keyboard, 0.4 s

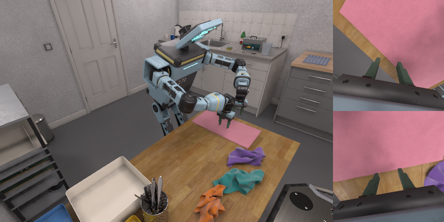R 380 812 1048, -1 100 1, 71 1 -70, 52. L 522 815 1191, 0 100 1, -99 0 16, 46. Base. Camera 1651, -2 54 84, 100 4 0

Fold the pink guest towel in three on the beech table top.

R> d34 f4 s27 x6 L> d30 f3 s30 e16 z5
